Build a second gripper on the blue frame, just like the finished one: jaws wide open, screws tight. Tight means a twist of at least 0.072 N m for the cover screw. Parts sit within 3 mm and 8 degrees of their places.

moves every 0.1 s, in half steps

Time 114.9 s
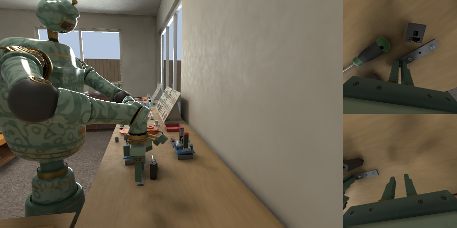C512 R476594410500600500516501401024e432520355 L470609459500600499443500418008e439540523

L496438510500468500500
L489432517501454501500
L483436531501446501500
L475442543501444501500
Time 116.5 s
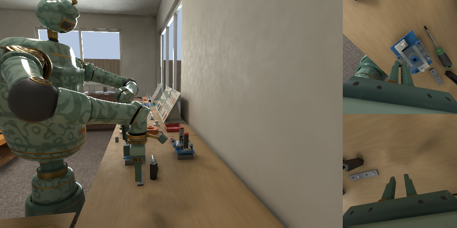C512 R476594410500600500516500401024e432519355 L446589498500600500575500434008e439526569

L499520504500492500500
hold
hold
hold
L500504500497500500500
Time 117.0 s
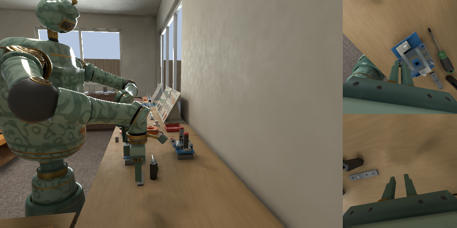C512 R476594410500600500516500401024e432519355 L446592499500600500578500437008e438527570

L501508501
L501510504499500501500
L501508501
L501506501
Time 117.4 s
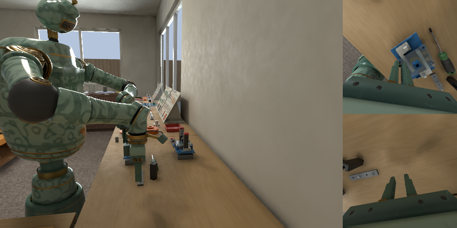C512 R476594410500600500516500401024e432520355 L446594499499600499578500437008e437529570

hold
hold
hold
L499502499
L499504499
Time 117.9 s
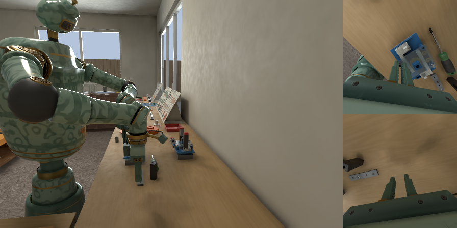C512 R476594410500600500516500401024e432519355 L446594499499600499578500437008e437529570

L499504501
L500504503
L501506501
L500506500501508499500
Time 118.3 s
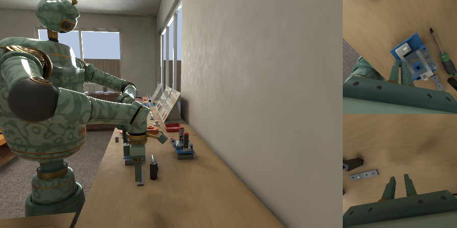C512 R476594410500600500516500401024e432520355 L447596499499600499577500437008e436530570

L500504500501546499500
L501502499500588500500
L500502497500610500500e497512497
L500502497500616500500
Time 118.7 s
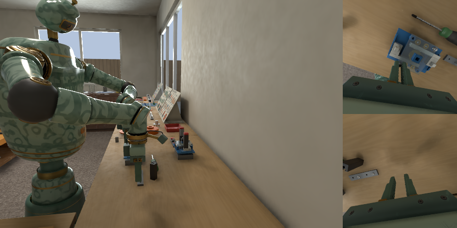C512 R476594410500600500516500401024e432520355 L447596499499600500525500403008e436531570

L499502499500616500500
L499502499500616500500
L499502499500616500500
L499502499500616500500e494512497
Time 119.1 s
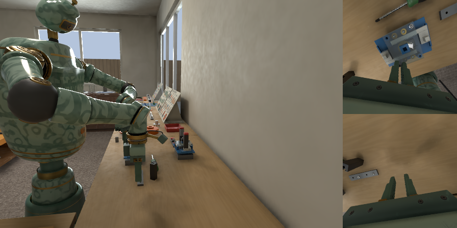C512 R476594410500600500516500401024e432520355 L447596499499600500444500417008e436532569

L499502499500616500500
L499502499500616500500
L499502499500616500500
L497502500500616500500
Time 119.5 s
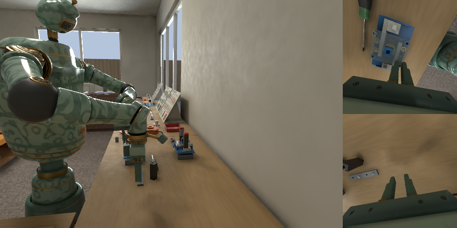C512 R476594410500600500516500401024e432519355 L447596498500600501401500487008e435533569

L499502501500616500500e492514503
L499504501500616500500
L499504501500616500500
L499502501500616500500
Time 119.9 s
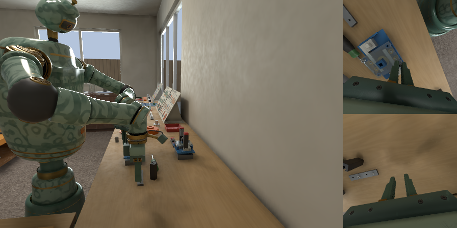C512 R476594410500600500516500401024e432520355 L446596498500600501425500566008e434535569

L500502503500616500500
L500502503500616500500
L501502501500614500500e492514503
L501502501500614500500
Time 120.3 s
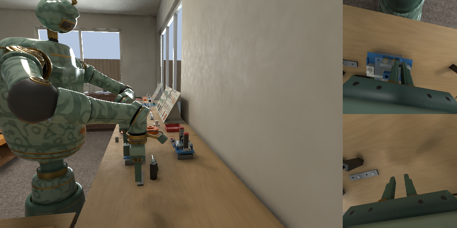C512 R476594410500600500516500401024e432520355 L446596499500600500499500600008e433537570

L501502501499616499500
L501502501499616499500
L501502501500616500500
L501502501500616500500
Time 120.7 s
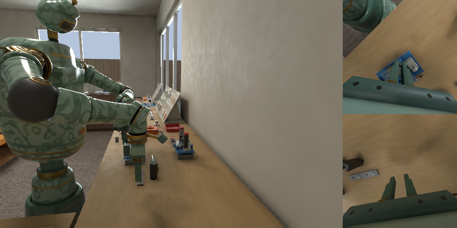C512 R476594410500600500516500401024e432520355 L446596499500600500575500567008e432538570

L503502500500616500500e492512500
L503502500500616500500
L501502499499616499500
L501502499500608500500
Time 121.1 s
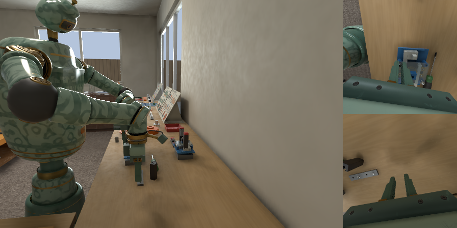C512 R476594410500600500516500401024e432519355 L446596499500600499599500489008e431539570

L500502500500568500500
L500502500500526500500
hold
hold
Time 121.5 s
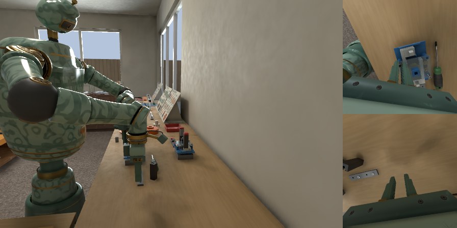C512 R476594410500600500516500401024e432520355 L446596499500600500595500469008e431539570

L500502500500500500514
L500502500500500500508
hold
hold
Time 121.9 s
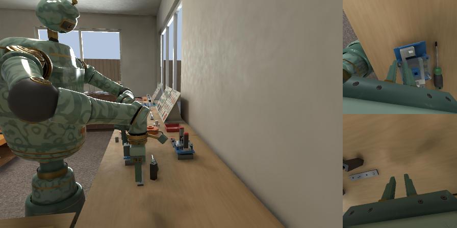C512 R476594410500600500516500401024e432520355 L447596499500600500595500469016e431540570

R499498504 L497496500500498500500
R497490523 L499480501500486500500
R497484548 L501466507500470500500
R493494578 L511466523500444500500
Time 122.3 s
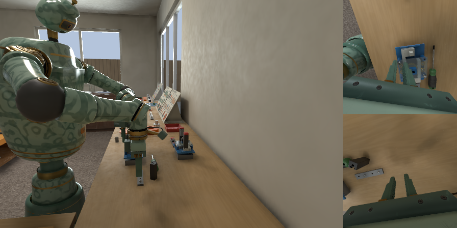C512 R475592417500600500516500401024e435520357 L447592500500600500599500484016e432537571

R488512598 L519474538500424500504
R491538592 L526484545500412500500
R495556574 L529492548500408500506e485486535
R496562544 L530498549500408500500
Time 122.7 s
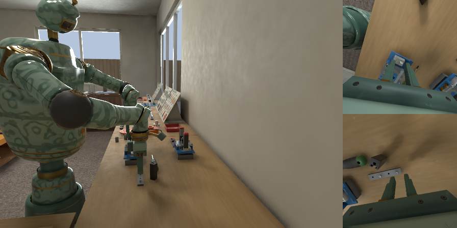C512 R474601435500600500516500401024e444527370 L452589510500600499588500548026e431532578

R494554520 L527500552500408500505
R496532507 L527500552500408500500
L526500551500408500506
L526500551501408499500
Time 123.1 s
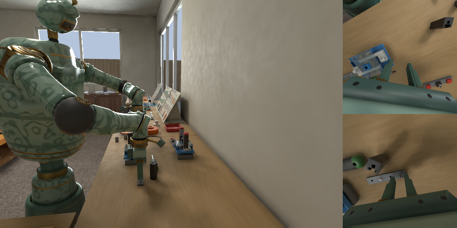C512 R473607436500600500516500401024e444531373 L458589521500600499538501593037e426528585

L529500551501410501505
L527498549501410501500
L524498549500408500506
L526500551500408500500
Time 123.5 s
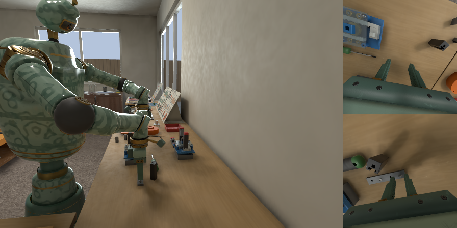C512 R473607436500600500516500401024e444531373 L464589530500600500479500598048e423525590

L526502551500408500500
L527502552501408499500
L526500554501408499500
L524498552500408500500
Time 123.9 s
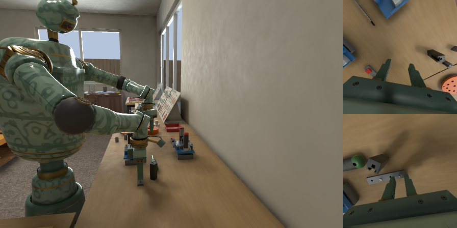C512 R473607436500600500516500401024e444531373 L470589543500600500417500556048e420522594

L523500548500410500500
L521506541500416500500
L517512534500424500500
L511516525500440500500
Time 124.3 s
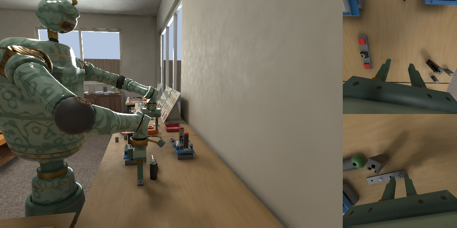C512 R473607436500600500516500401024e444531373 L474591552500600500400500499048e419521596

L504518516500456500500
L501512507500476500500
hold
hold
hold
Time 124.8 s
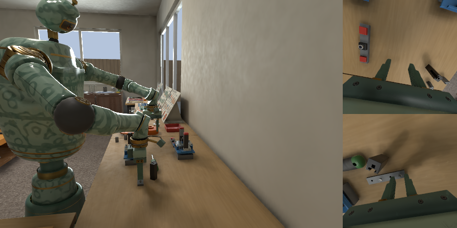C512 R473607436500600500516500401024e444531373 L475593553500600500401500484048e418522596

hold
R499506499
R499514499
R499518499
R500516500
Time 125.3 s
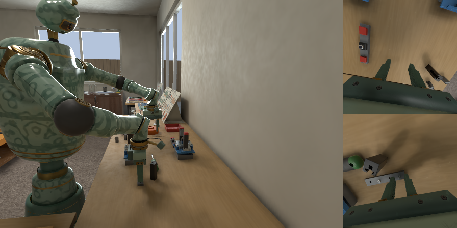C512 R473609436500600500516500401024e444533373 L475593553500600500401500484048e418522596

R500512500
R499506499500500500476
hold
hold
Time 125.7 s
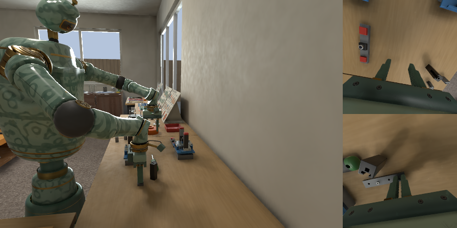C512 R473611436500600500516500401008e443533374 L475593553500600500401500484048e418522596

hold
R500496500
R499478501500492500500e506482497
R497456503500482500500
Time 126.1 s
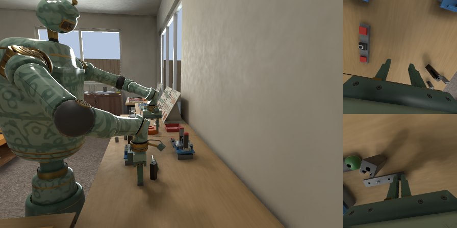C512 R473609436500600501518501402008e444532373 L475593553500600500401500484048e418522596

R496440510499466499500
R492434520500450500500
R486436531499442501500
R478444543499442501500
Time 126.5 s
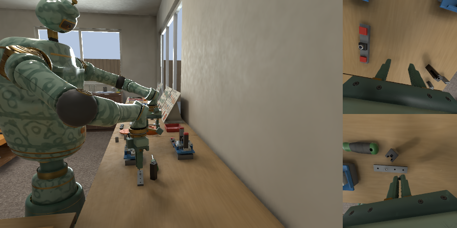C512 R472596440500600500549500413008e447526373 L475593553500600500401500484048e418522595

R471458553500442500500
R466468560500440500500
R464474562501440501500
R464480562501440501500
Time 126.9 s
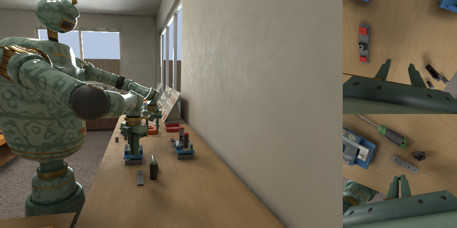C512 R466589450500600500578500438008e452524381 L475593553500600500401500484048e418522595

R464488562500440500500
R462492564500442500500
R468494567500442500500
R469496568500442500500
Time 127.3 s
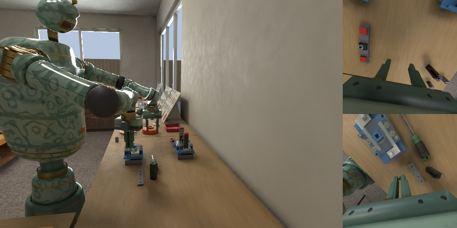C512 R457586465500600500599500483008e457526393 L475593553500600500401500484048e418522595

R466498568500442500500
R465502567500442500500
R469508560501446501500
R476516550501454501500
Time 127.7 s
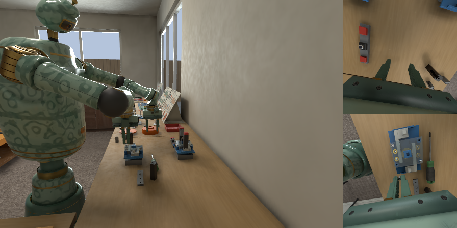C512 R450587479500600499597500525008e458528408 L475593553500600500401500484048e418522595

R487524530501468499500
R493526513501480499500
R499516504
R500506500500498500500
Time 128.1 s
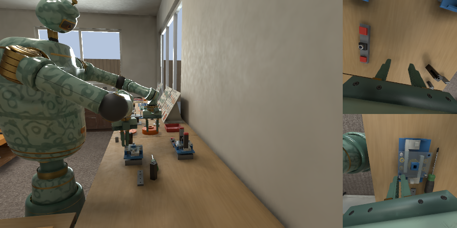C512 R449592484500600500591500541008e457533412 L475593553500600500401500484048e418522595

hold
hold
R499504501
R499508501
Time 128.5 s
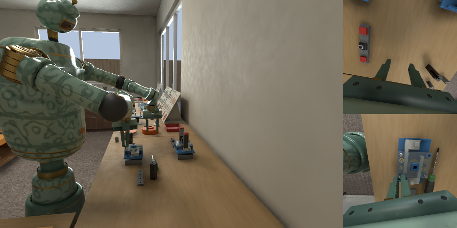C512 R449593484500600500591500541008e457533412 L475593553500600500401500484048e418522595

R499510501
R500508500
hold
R497502500
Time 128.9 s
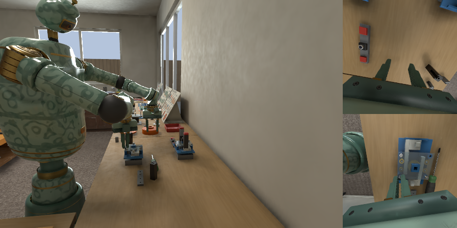C512 R449594484500600500591500541008e456534412 L475593553500600500401500484048e418522595

hold
R499500501
hold
hold
R501500499501500501500
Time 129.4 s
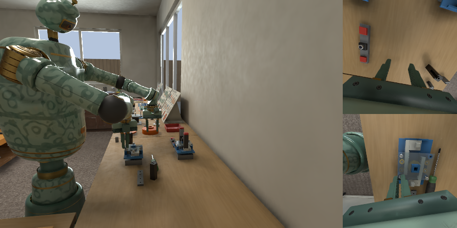C512 R449594484500600500591500541008e456534412 L475593553500600500401500484048e418522595

R503502500
R503504500
R500504500
R499506499
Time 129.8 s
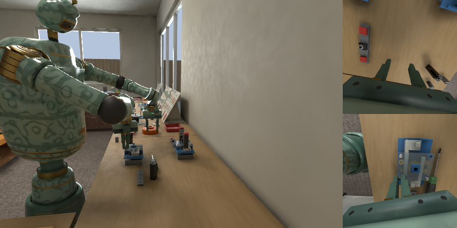C512 R449595484499600500591501541008e456535412 L475593553500600500401500484048e418522595

R499506499501508499500
R499504499500548500500
R501504499500594500500e501500499
R501504499500618500500
